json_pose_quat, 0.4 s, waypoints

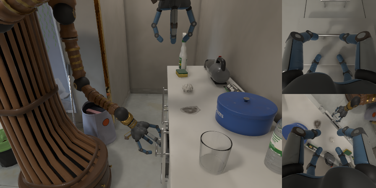R 726 -69 773, 0 0 -100, 0 100 0, 80, tips 0 -50 179, 49 0 179, 0 50 179, -50 0 179. L 645 -8 142, 69 0 -72, -51 71 -49, 98, tips 0 59 179, 59 0 178, -1 -59 179, -59 -1 179. Camera 693 -839 869, -13 90 -42, 99 13 -4
{"right": {"position": [0.726, -0.069, 0.773], "rotation": [0.002, 0.000, 1.000, -0.002], "gripper": 0.080, "thumb": [0.000, -0.050, 0.179], "index": [0.049, 0.000, 0.179], "middle": [0.000, 0.050, 0.179], "ring": [-0.050, 0.000, 0.179]}, "left": {"position": [0.645, -0.008, 0.142], "rotation": [0.344, -0.357, 0.857, -0.141], "gripper": 0.098, "thumb": [0.000, 0.059, 0.179], "index": [0.059, 0.000, 0.178], "middle": [-0.001, -0.059, 0.179], "ring": [-0.059, -0.001, 0.179]}}

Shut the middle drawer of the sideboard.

{"right": {"thumb": [0.000, -0.049, 0.179], "ring": [-0.051, 0.000, 0.178]}, "left": {"position": [0.675, -0.007, 0.142], "rotation": [0.353, -0.355, 0.853, -0.145], "gripper": 0.101, "thumb": [0.000, 0.060, 0.178], "middle": [-0.001, -0.062, 0.179], "ring": [-0.060, -0.002, 0.179]}}
